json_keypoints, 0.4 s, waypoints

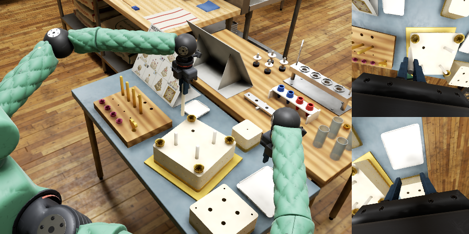R 701 -588 232, 1 0 -100, -35 -94 -1, 49. L 820 -140 293, 0 0 -100, -35 -94 0, 14. Base. Camera -151 -743 1151, 63 41 -66, 56 -83 1
{"right": {"points": [700.2, -588.2, 351.7, 713.4, -555.0, 232.0, 689.1, -620.1, 231.5]}, "left": {"points": [820.0, -140.1, 413.1, 814.2, -155.6, 293.1, 826.1, -124.0, 293.2]}, "base": [0.0, 0.0, 0.000]}

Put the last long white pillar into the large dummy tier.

{"right": {"points": [700.0, -588.7, 352.0, 713.2, -555.5, 232.3, 688.9, -620.6, 231.7]}, "left": {"points": [798.8, -205.8, 397.8, 795.7, -215.6, 277.8, 802.8, -196.8, 277.8]}, "base": [0.0, 0.0, 0.001]}
